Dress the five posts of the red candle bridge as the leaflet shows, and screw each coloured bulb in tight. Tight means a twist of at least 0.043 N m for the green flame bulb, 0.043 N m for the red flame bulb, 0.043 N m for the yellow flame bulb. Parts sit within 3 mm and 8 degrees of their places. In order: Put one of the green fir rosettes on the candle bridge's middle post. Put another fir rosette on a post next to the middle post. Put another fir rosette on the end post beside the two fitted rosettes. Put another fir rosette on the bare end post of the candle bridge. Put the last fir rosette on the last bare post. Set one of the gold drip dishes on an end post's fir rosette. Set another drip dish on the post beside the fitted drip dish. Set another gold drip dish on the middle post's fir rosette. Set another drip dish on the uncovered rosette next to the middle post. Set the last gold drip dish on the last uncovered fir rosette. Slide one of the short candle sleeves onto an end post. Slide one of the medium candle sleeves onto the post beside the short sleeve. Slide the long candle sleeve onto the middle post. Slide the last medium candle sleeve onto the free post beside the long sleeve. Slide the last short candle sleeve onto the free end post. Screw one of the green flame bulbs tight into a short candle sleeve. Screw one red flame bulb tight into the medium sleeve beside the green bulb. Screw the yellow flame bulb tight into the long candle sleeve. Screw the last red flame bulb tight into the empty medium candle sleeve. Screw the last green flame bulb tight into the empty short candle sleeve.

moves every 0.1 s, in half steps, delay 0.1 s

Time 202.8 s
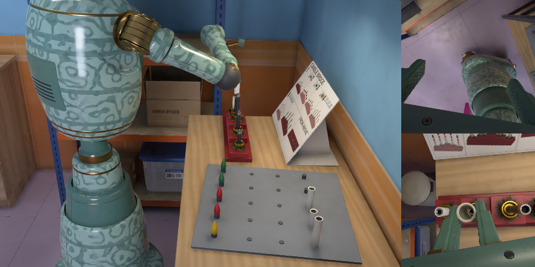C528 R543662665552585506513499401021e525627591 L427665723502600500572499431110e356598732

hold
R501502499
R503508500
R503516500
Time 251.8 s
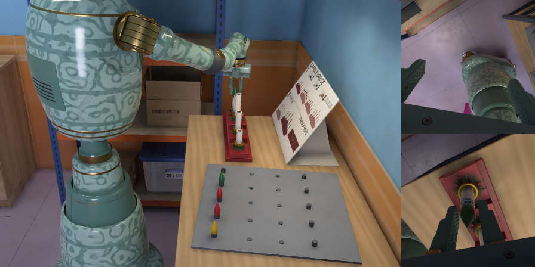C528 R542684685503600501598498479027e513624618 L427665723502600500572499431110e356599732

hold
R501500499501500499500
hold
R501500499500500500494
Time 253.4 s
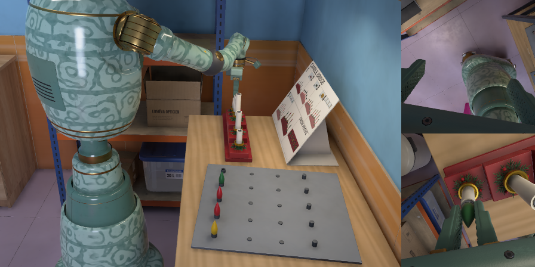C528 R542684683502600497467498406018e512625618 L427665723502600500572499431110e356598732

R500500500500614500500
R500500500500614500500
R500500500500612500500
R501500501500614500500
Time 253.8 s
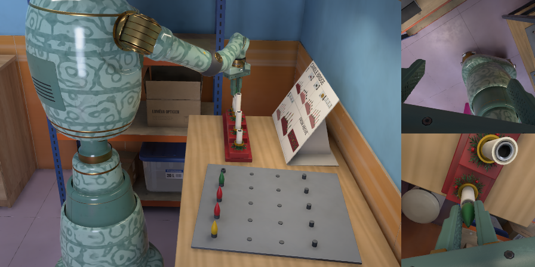C528 R541684683499600497413498452018e511626618 L427665723502600500572499431110e356598732

R501500501500614500500
R501500501501614499500
R501500501501614499500e500502500
R501500501500612500500
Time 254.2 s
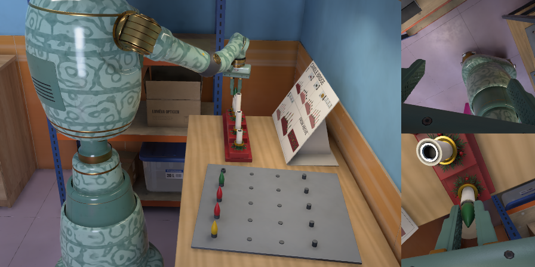C528 R541684684497600498410498543018e510627619 L427665723502600500572499431110e356598732

R501500501500612500500
R503500500501614499500
R503500500501614499500
R503500500500614500500
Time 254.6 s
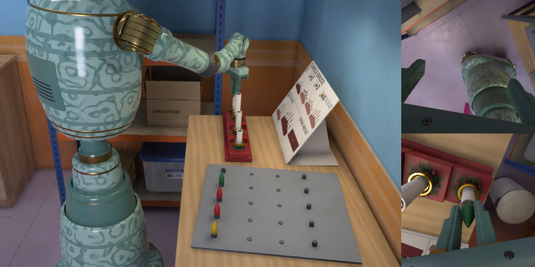C528 R541684684497600501470498595018e508628620 L427665723502600500572499431110e356598732

R503500500500614500500
R503500500501610499500
R503500500500594497500
R503500500499562499514
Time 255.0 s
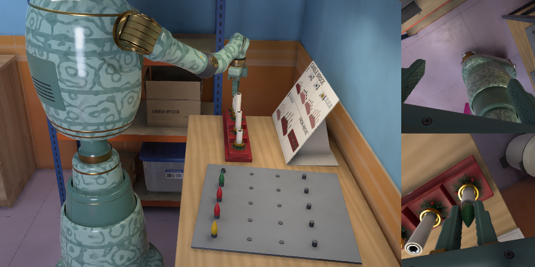C528 R541684685498600503541498591018e507628620 L427665723502600500572499431110e356598732

R501500499500492500509
R501500499501424499500e512498492
R500498500501392499500
R499498499500386500500
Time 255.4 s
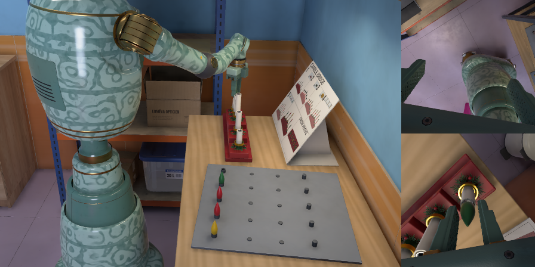C528 R541685685499600503542498591027e507628620 L427665723502600500572499431110e356598732

R499498499500388500500
R500500500500386500500
R500498500500386500500
R500498500499388501500
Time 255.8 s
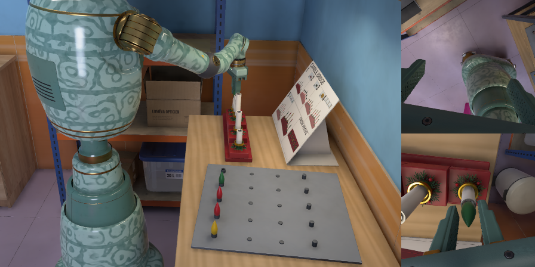C528 R541685684497600501451498587027e509627619 L427665723502600500572499431110e356598732

R499498499500386500500
R499500499500386500500
R499500499500386500500
R500498500500388500500
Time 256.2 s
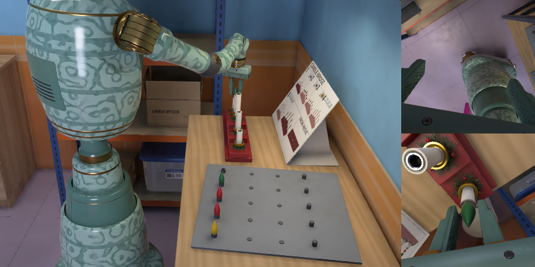C528 R541684684497600498402498522027e510626619 L427665723502600500572499431110e356598732

R500498500500388500500
R500498500500386500500
R500498500500386500500
R501498499500386500500
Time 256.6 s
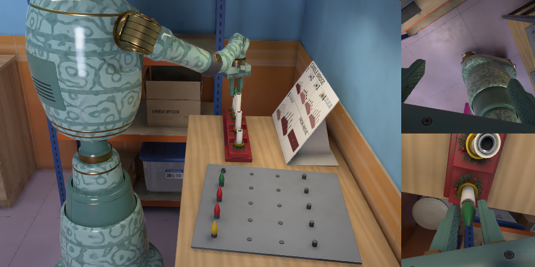C528 R541684684499600497418498443027e511625618 L427665723502600500572499431110e356598732

R500500497500386500500
R499500499500386500500
R499500501500386500500
R500500500500386500500
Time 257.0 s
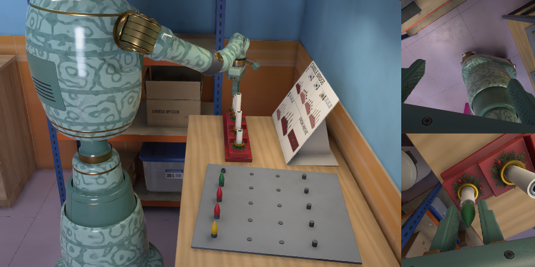C528 R542684684502600497488497401027e512625618 L427665723502600500572499431110e356598732

R500498500500386500500
R500496500500386500500
R500498500501388501500
R499500499501392501500
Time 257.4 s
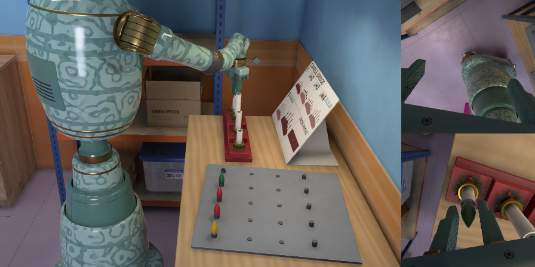C528 R542684684503600499566497425027e512624618 L427665723502600500572499431110e356598732

R499500499500408500500
R500498500501432499500
R500498500500464500500
R500500497500488500500
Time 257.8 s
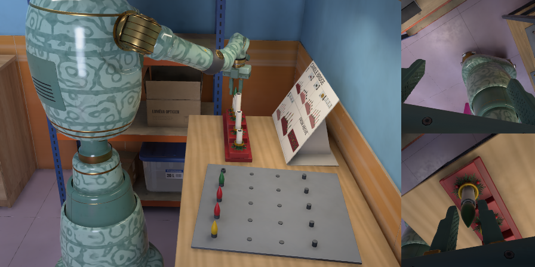C528 R542684685503600502596498472027e512624618 L427665723502600500572499431110e356598732

hold
R500500500500500500488
R500498500
hold
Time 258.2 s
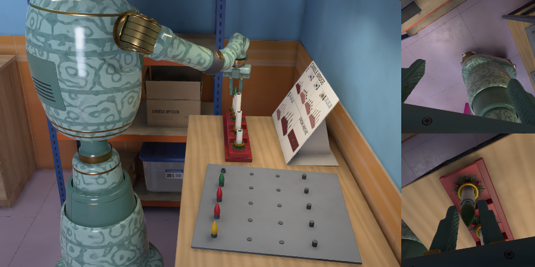C528 R542684685503600502597498478018e512624618 L427665723502600500572499431110e356598732

R500498500500500500494
hold
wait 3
R500498500500546500500e505496494
R501498499500594500500
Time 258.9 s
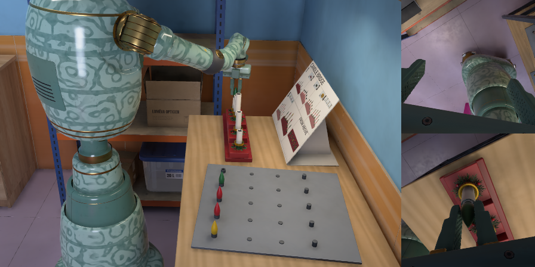C528 R542684684503600501597498474018e513623618 L427665723502600500572499431110e356598732

R501498499500614500500
R500498500501614499500
R500498500501614499500
R500498500500614500500
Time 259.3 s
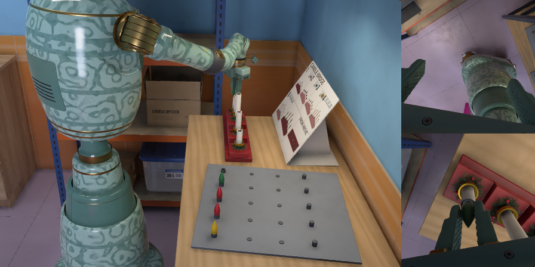C528 R542684684503600499547498412018e513624618 L427665723502600500572499431110e356599732

R500498500500614500500
R500498500500614500500
R500498500500612500500
R500498500500614500500
